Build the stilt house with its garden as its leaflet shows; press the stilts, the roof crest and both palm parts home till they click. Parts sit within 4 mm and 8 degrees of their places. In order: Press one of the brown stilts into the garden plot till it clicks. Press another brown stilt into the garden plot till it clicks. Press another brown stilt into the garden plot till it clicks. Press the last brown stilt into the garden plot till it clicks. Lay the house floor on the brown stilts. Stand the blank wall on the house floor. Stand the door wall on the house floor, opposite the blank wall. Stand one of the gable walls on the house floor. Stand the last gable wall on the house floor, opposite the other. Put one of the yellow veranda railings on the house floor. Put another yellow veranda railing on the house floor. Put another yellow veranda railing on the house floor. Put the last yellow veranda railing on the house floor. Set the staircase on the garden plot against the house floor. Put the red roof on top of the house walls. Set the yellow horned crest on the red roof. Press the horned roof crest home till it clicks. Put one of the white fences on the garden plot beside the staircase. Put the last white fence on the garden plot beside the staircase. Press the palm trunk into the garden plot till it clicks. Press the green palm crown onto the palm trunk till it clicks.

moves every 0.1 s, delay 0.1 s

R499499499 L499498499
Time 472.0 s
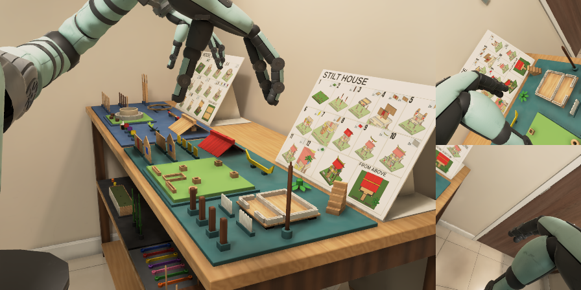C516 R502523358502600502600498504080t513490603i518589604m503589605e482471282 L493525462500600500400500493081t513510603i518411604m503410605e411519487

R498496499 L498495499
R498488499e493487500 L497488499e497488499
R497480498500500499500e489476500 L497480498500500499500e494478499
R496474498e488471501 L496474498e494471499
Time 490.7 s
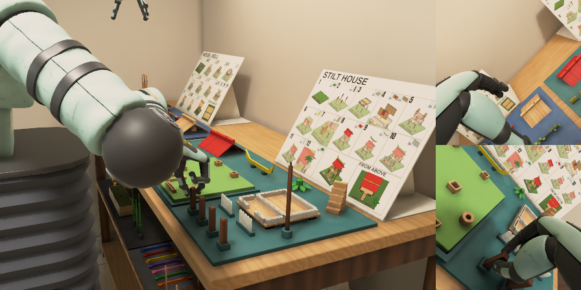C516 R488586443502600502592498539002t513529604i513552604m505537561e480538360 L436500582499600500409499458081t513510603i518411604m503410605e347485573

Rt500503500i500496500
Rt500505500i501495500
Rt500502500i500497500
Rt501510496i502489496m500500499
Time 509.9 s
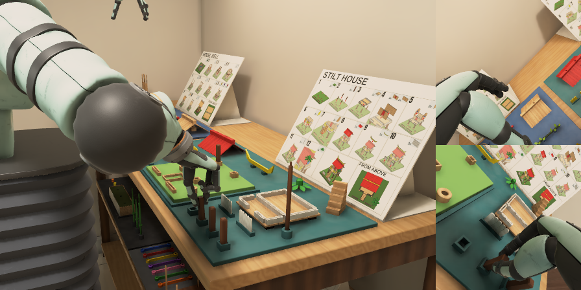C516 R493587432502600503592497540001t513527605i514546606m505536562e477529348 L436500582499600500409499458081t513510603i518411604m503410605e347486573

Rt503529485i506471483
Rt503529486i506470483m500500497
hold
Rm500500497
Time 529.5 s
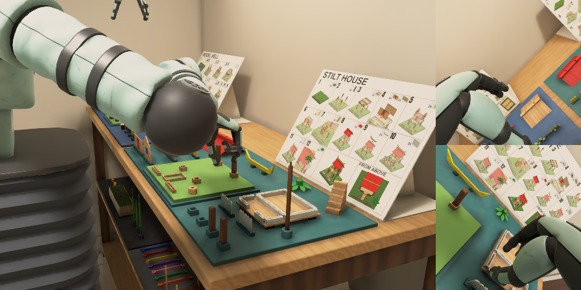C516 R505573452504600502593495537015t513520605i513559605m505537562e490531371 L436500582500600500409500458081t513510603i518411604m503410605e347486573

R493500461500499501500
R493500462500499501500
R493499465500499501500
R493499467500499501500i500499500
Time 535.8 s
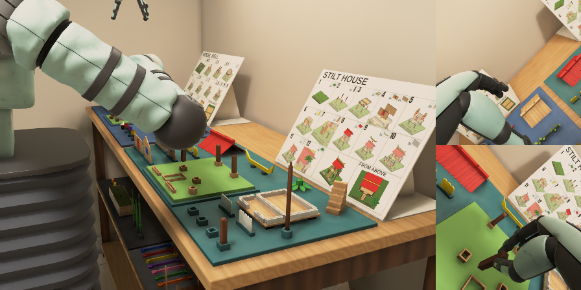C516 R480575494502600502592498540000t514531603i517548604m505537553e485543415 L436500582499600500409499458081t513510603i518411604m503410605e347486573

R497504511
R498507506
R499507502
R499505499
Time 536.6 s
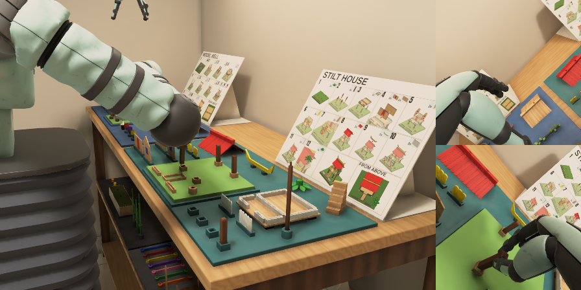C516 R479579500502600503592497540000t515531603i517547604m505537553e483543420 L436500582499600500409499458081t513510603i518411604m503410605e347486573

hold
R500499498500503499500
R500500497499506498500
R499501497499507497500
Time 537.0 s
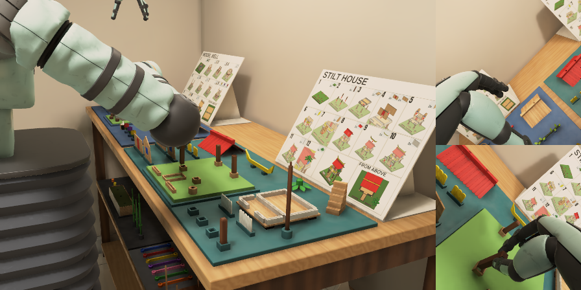C516 R479579500503600502593497537000t516531603i517547604m505537553e482544421 L436500582499600500409499458081t513510603i518411604m503410605e347486573

R499500498499506497500e495502506
R499499498500503498500
R500499498500501499500
hold
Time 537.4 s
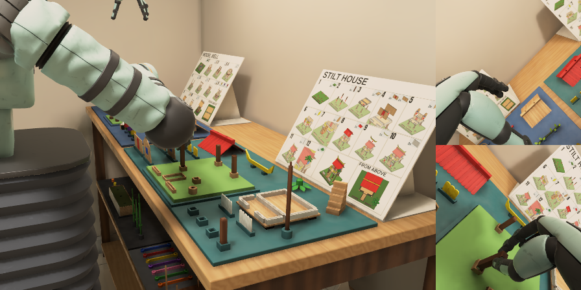C516 R479580499506600501595494531000t516530603i517547604m505537553e480545422 L436500582500600500409500458081t513510603i518411604m503410605e347486573

R500498499
hold
R500498499499498500500
R501499499498497500500
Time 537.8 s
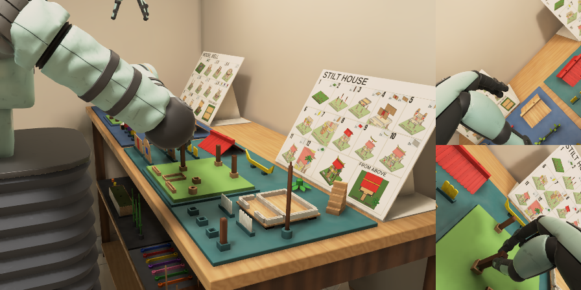C516 R479580499506600500595494531000t516530603i517547604m505537553e480545422 L436500582499600500409499458081t513510603i518411604m503410605e347486573

R501500498499497500500
R500500498500499501500
R499500499
R499501499
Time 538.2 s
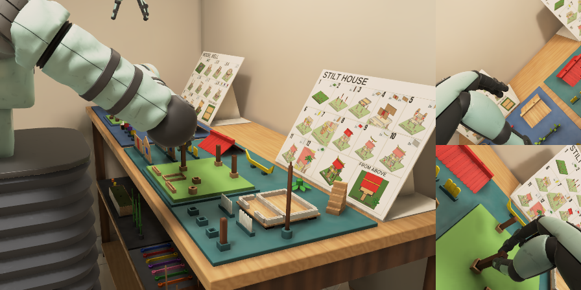C516 R479580499505600499594495534000t516530604i517547604m505537553e481544422 L436500582499600500409499458081t513510603i518411604m503410605e347486573

R499502499
R499502499
R499502499t503515494
R499503498
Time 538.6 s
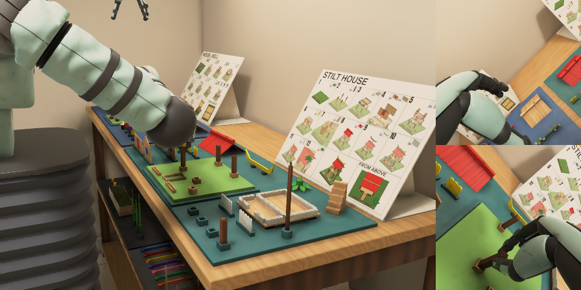C516 R479582499505600499594495534000t516530603i517547604m505537553e481544422 L436500582499600500409499458081t513510603i518411604m503410605e347486573

R500503498
R500503499
R499503499
R499503499
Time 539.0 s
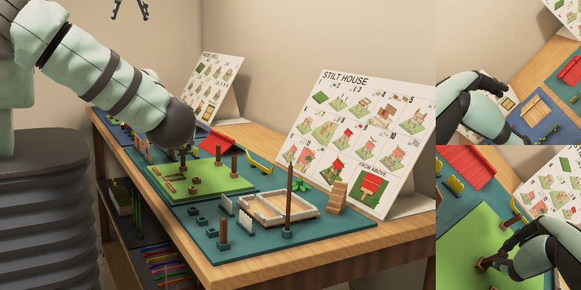C516 R479583499506600499594495534000t516531603i517547604m505537553e481545422 L436500582500600500409500458081t513510603i518411604m503410605e347486573

R500504499
R500505499
R500505499
hold
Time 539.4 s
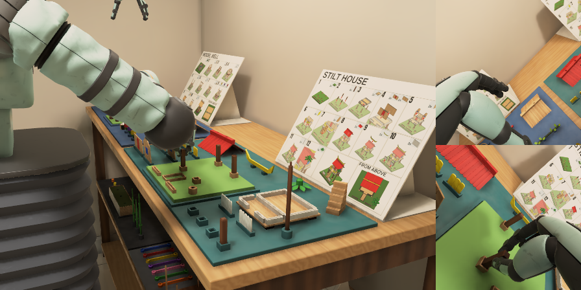C516 R479584499506600499594495534000t516530603i517547604m505537553e481545422 L436500582500600500409500458081t513510603i518411604m503410605e347485573

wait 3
Rt504525488i502477488
Rt505532481i504470481
R500503498t505533481
R500504498t506533480
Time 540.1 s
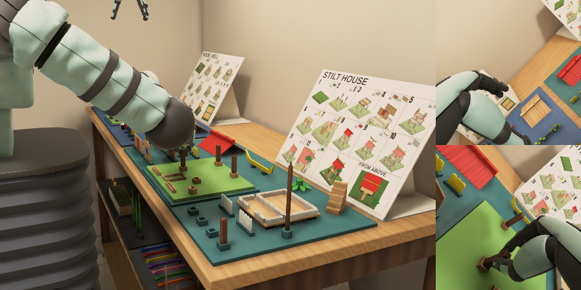C516 R479584499505600499594495534000t516531603i514547604m505537553e481545422 L436500582500600500409500458081t513510603i518411604m503410605e347485573

Rt506533480
R500505497
hold
R500505498
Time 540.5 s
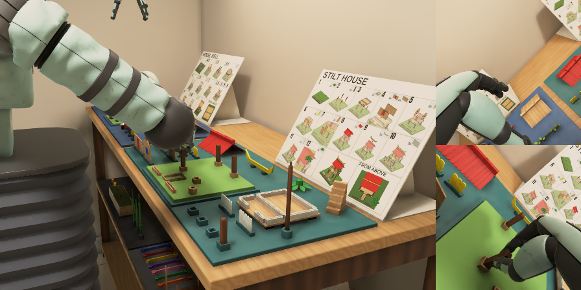C516 R479585499506600499594495534000t516532603i514547604m505537553e481545421 L436500582500600500409500458081t513510603i518411604m503410605e347485573

hold
hold
Rt504532481
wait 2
R500503498
R500501498
R500500498
R500499498
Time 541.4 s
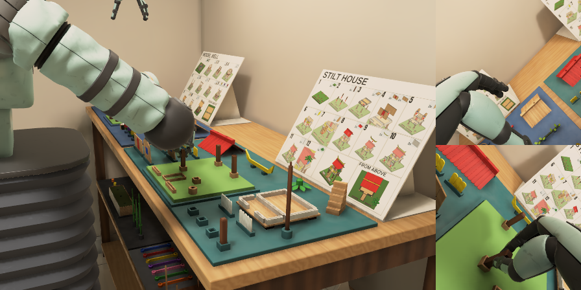C516 R479585499506600499594495534000t516532603i514547604m505537553e481545421 L436500582500600500409500458081t513510603i518411604m503410605e347485573

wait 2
Rt503530484i506472483
Rt502523489i505477488m500501499
Rt501516494i503484493
Rt500510497i502490497
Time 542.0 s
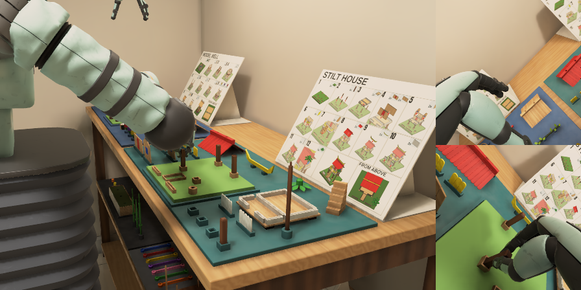C516 R479585499505600499594495534000t516531603i514547604m505538552e480545421 L436500582500600500409499458081t513510603i518411604m503410605e347485573

Rt499507498i501493498
Rt499505498i500495498
R500499498t499503499i500496499m500499501
R500497498t498502499i500497499m500499502
R500496498t498501500i500498500m500499503
R500496498i500498499
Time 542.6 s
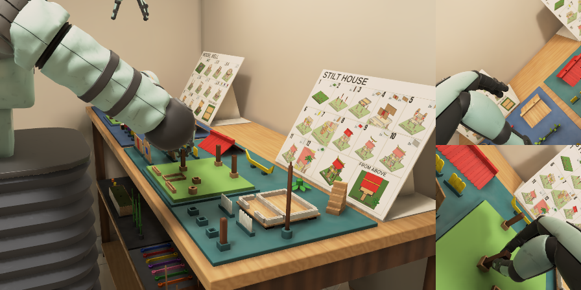C516 R479584499505600499594495534001t515529604i513549605m505537553e480545421 L436500582499600500409499458081t513510603i518411604m503410605e347485573

R500496498t499501500i500499499m500500503
Rt500502500i500498500m500500503
hold
Ri500498500m500500502
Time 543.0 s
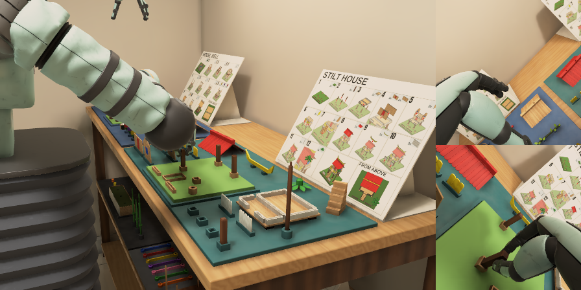C516 R479583499505600499594495534001t514529604i513549605m505537557e480545421 L436500582499600500409500458081t513510603i518411604m503410605e347486573

hold
Rt500501500i500500499m500500499
Rt500499500i500501500m500500499
Rt500498500i500502500
Rt500498500i500502500
Rt500497500i499503500
Rt500493500i500508500m500500502
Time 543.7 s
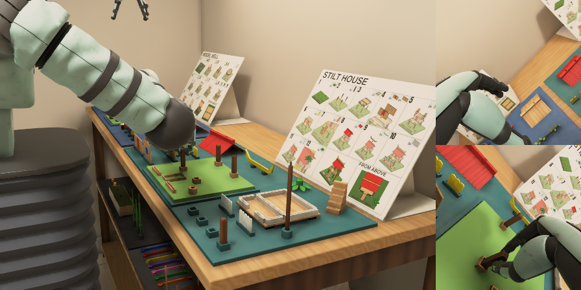C516 R479583499505600499594495534004t513527605i513551605m505537557e480545421 L436500582499600500409499458081t513510603i518411604m503410605e347486573

Rt500493500i500508500
Ri500506500
Rt499497500m500500502
hold
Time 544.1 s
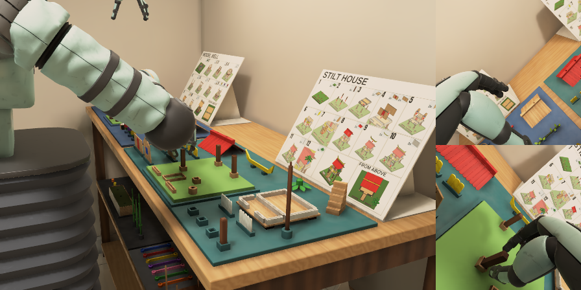C516 R479583499505600499594495534015t513520605i513559605m505537559e480545421 L436500582499600500409499458081t513510603i518411604m503410605e347486573

Rm500500502
hold
R499494499m500500502e503496502
R499488499
R500483498
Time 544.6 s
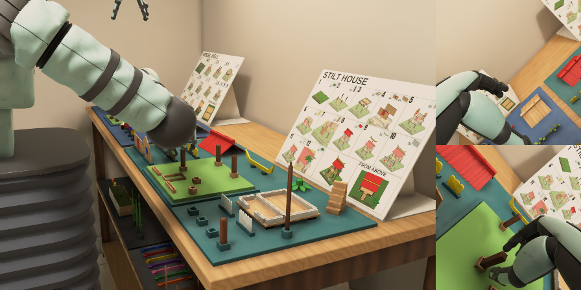C516 R479581499505600499594495534016t513519605i513559605m505537562e481544422 L436500582499600500409499458081t513510603i518411604m503410605e347486573

R500481497
R502484492
R503488487
R505493480
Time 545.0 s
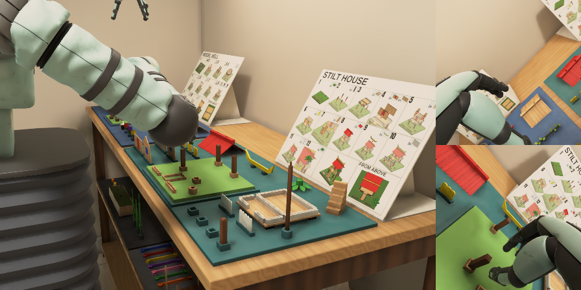C516 R480575497505600499594495534016t513519605i513559605m505537562e482544421 L436500582499600500409499458081t513510603i518411604m503410605e347486573

R506497474
R508499469e508501472
R509499465
R509499462500499500500
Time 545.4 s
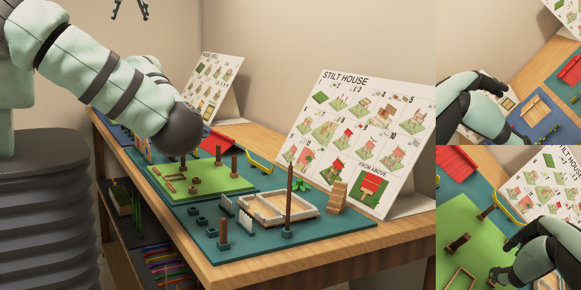C516 R483574485505600500594495534016t513519605i513559605m505537562e485545411 L436500582500600500409499458081t513510603i518411604m503410605e347486573

R510499461
R510499462
R509499463500500501500t500501500e505491461
R509499462500499501500
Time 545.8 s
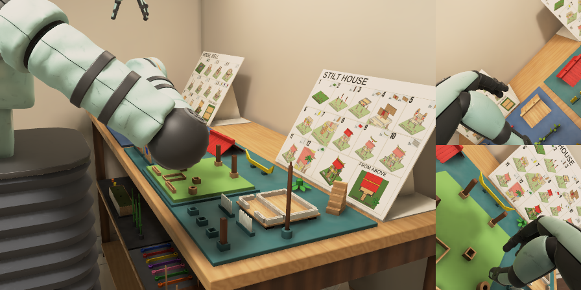C516 R487574467505600500593495535016t513519605i513559605m505537562e487543389 L436500582500600500409500458081t513510603i518411604m503410605e347486573

R510499462
R510499462500499500500
R510499462500499501500
R510499461500499501500
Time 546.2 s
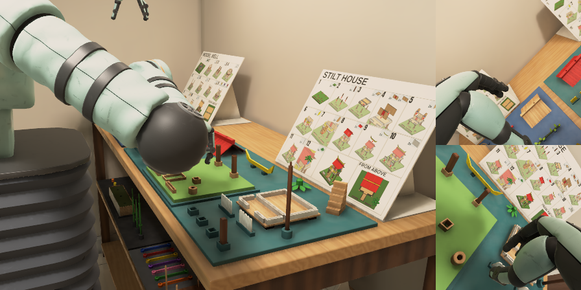C516 R491574453504600501593496537015t513520605i513559605m505537562e487539374 L436500582500600500409499458081t513510603i518411604m503410605e347486573

R510499462
R510499462500499501500
R509499462e487468459
R509499463501499501500i500499500
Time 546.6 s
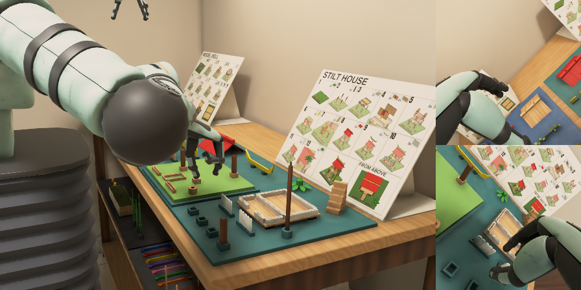C516 R496574436503600501592497538015t513520605i513559605m505537562e482529355 L436500582500600500409499458081t513510603i518411604m503410605e347486573

R510499463
R510499465
R509499468500499500500
R507500471
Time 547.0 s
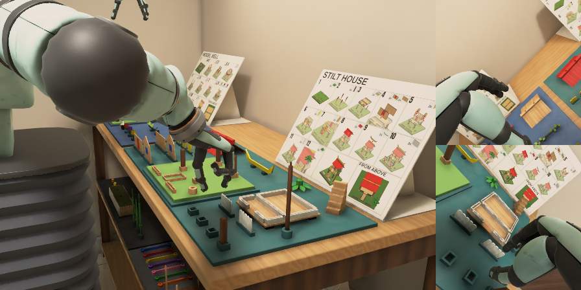C516 R500574420502600502592497539015t513520605i513559605m505537562e474514340 L436500581500600500409500458081t513510603i518411604m503410605e347486573

R506501475
R505505480
R503509485
R501514490500500501500
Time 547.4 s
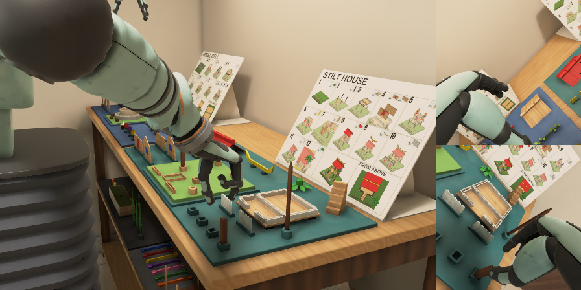C516 R503577410502600502592497540015t513520605i513559605m505537562e468503333 L436500581499600500409499458081t513510603i518411604m503410605e347486573

R501518495
R500516498
R500513499
R499509500
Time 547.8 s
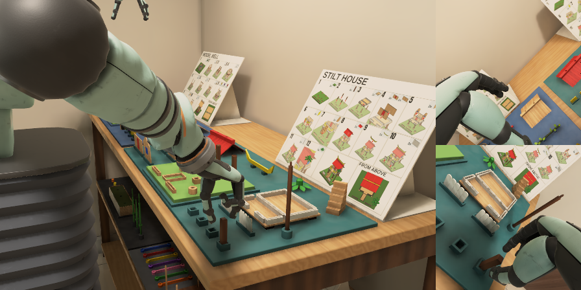C516 R503584408501600502592498540015t513520605i513559605m505537562e467507333 L436500581499600500409499458081t513510603i518411604m503410605e347486573

R499506500
hold
R499500499
hold
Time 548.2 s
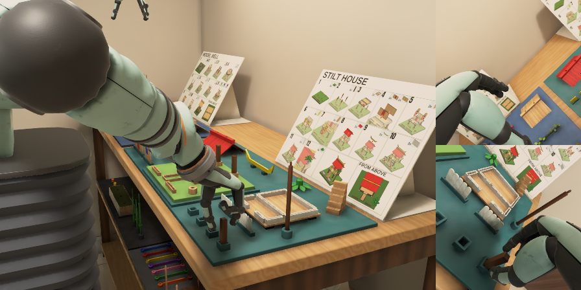C516 R503587409501600502592498540015t513520605i513559605m505537562e467510334 L436500581499600500409499458081t513510603i518411604m503410605e347486573

hold
R499497500t500502500i500498500
Rt500505499i500496499m500500499
Rt500502500i500499500m499500500
Rt500504499i500497499m500499500
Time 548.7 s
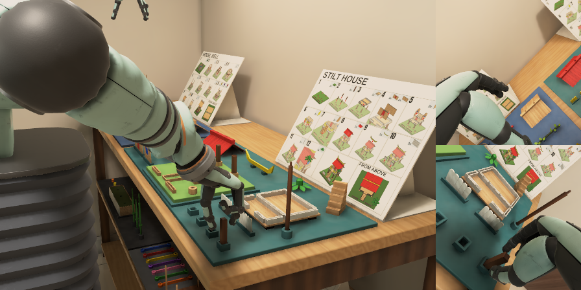C516 R503586409501600502592498540012t513522604i513557605m505537562e467510334 L436500581499600500409499458081t513510603i518411604m503410605e347486573

R500498499t501509498i501491498m500500498
Rt499500500i500501500m501500500
Rt500505499i500496499m500500499
Rt499498501i499503501m500500501
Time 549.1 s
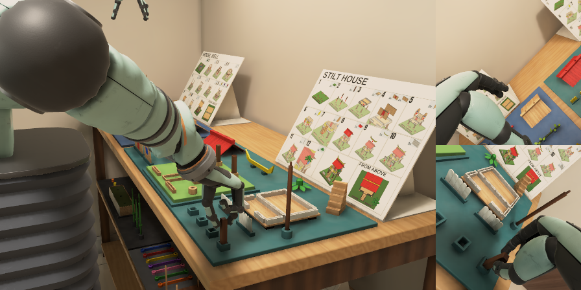C516 R503586409501600502592498540005t513527604i514553604m506536561e467510333 L436500581499600500409499458081t513510603i518411604m503410605e347486573

Rt500501501i499499501
Rt500501501m500500501
Rt500504501i500497501
Rt500505500i500496500
Rt500505500i501495500
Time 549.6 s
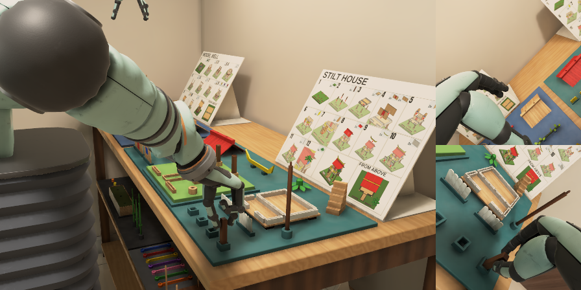C516 R503586409501600502592498540003t513528605i513552605m505536562e467510333 L436500581499600500409499458081t513510603i518411604m503410605e347486573

Rt500504500i501495500
Rt500507497i501492497
Rt501514494i502486494m500500498
R499499500t502520491i503482491m500500497
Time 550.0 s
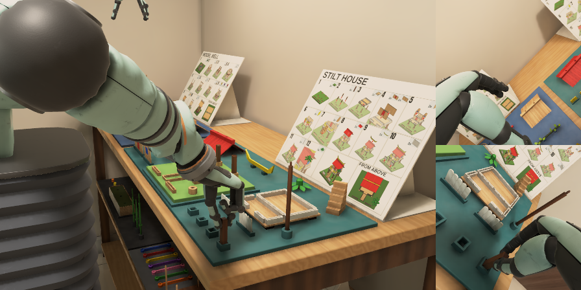C516 R503586409501600502592498540000t512531605i513549606m505536562e467510333 L436500581499600500409499458081t513510603i518411604m503410605e347486573

Ri503483493
Rm500500497
hold
Ri503482492m500500497
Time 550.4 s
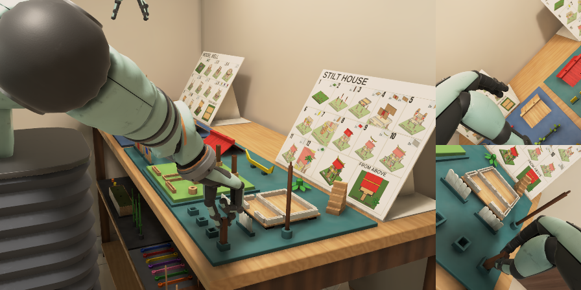C516 R503586409501600502592498540000t512532604i513549605m506536559e467510334 L436500581499600500409499458081t513510603i518411604m503410605e347486573

hold
R499498499
R500493500t502513494i497493496m500500498
R501487500i497498499m500500498
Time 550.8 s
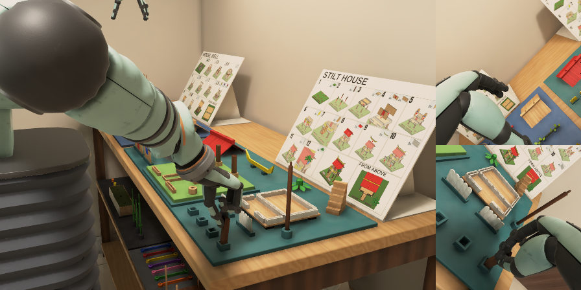C516 R503586408501600502592498540000t512538602i519536600m506536556e467510333 L436500581500600500409500458081t513510603i518411604m503410605e347486573

R502481500m500500498
R502477501t504509496i499496498m500501498
R499478505t505506498
R497482508t504495504i498506504m500500509
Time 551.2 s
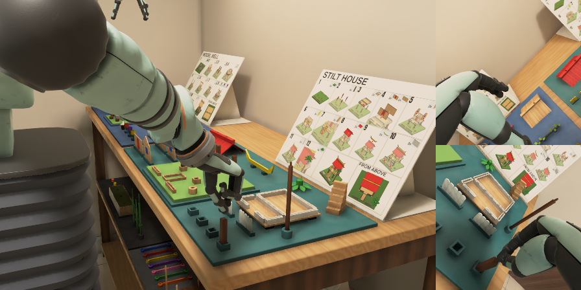C516 R503579409501600502592498540000t509541600i516538602m506537554e467504333 L436500581499600500409499458081t513510603i518411604m503410605e347486573

R495488515
R494493522t504497503i499503503
R493496528t505500500i499500500e516525516
R492498533t505510496i501491496m500500498
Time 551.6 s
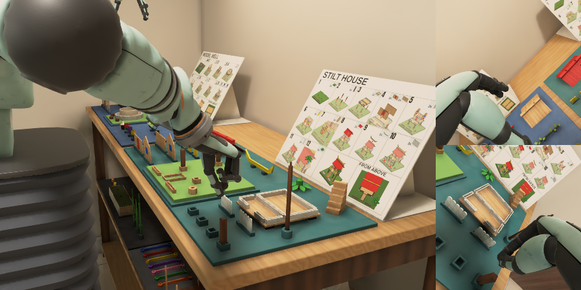C516 R502574416501600502592498540000t509538604i514542605m506537562e471507336 L436500581499600500409500458081t513510603i518411604m503410605e347486573

R492499536t506517493i503484492
R491499538t506517493i503485493m500500497
R490499538i503486493m500500497
R490499538
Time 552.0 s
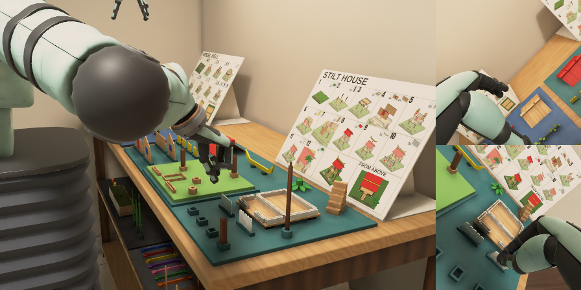C516 R499574431501600502592498540000t508541602i515539604m506537560e479522348 L436500581499600500409499458081t513510603i518411604m503410605e347485573

R491498538501500499500m500500497
R491498537e515520541
R491499537m500500497
R491499537
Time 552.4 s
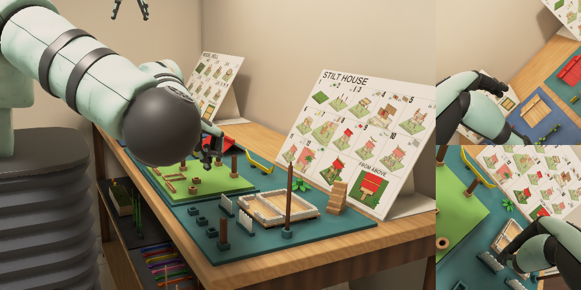C516 R494574451502600502592497540000t508541602i515539604m506537557e488535370 L436500582499600500409499458081t513510603i518411604m503410605e347486573

R491498536m500500498
R491498534m500500498
R492498530m500500498
R493499526m500501498
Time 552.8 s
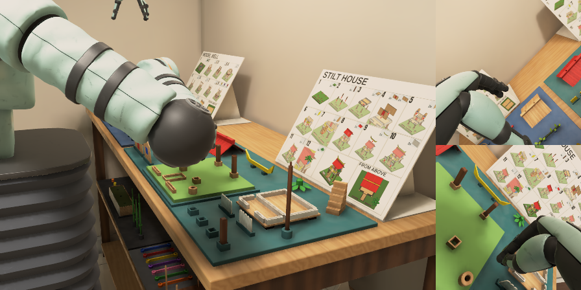C516 R491574467502600502592497540000t508541602i515539604m506537554e489540387 L436500582499600500409499458081t513510603i518411604m503410605e347486573

R494499522
R495500518m500500499
R496504512
R497508506
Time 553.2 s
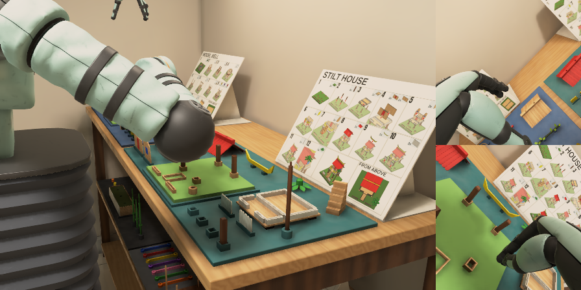C516 R489575476502600502592497540000t508541602i515539604m506538553e489542395 L436500582499600500409499458081t513510603i518411604m503410605e347486573

R498508502
R499506500
R500503499
hold
